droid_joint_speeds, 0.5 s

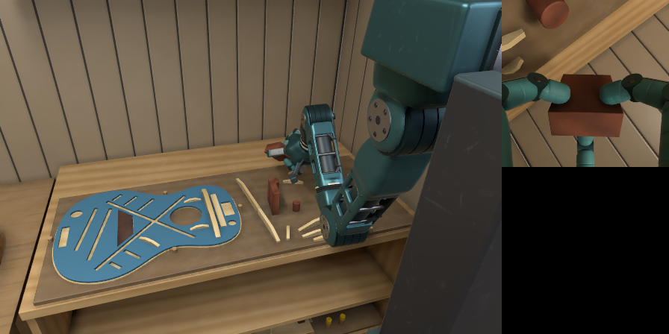R joints 4 18 118 -4 -115 -35, 583 4 118, 80 25 -54, 41 43 81, 35, tips 0 -25 135, 21 12 135, -25 14 136. Torso joints 666. Base. Camera -330 361 665, 82 -24 -52, -28 -96 0

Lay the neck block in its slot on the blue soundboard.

[-0.38, 0.11, -0.02, -0.54, 0.10, -1.63, 0.86, 0.000, 0.000, 0.000, 0.000, 0.000, 0.000, 0.000, 0.000, 0.000, 0.000, 0.000, 0.000, 0.000]
